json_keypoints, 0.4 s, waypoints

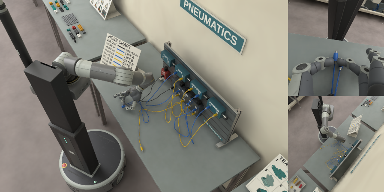R 232 -271 31, -54 44 -72, 51 85 13, 6, tips 0 -18 158, 30 99 174, 0 12 161, -30 96 175. Base. Camera -719 -961 1515, 57 31 -76, 46 -89 -2
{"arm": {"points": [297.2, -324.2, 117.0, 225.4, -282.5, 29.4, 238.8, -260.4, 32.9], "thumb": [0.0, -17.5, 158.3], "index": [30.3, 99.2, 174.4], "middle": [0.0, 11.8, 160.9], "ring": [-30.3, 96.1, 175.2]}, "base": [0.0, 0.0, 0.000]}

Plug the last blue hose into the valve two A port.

{"arm": {"points": [251.6, -302.3, 112.6, 180.6, -261.5, 24.3, 190.2, -244.1, 26.9], "thumb": [0.0, -6.6, 152.2], "index": [30.3, 95.2, 176.4], "middle": [0.0, -6.1, 149.8], "ring": [-30.3, 94.1, 176.2]}}
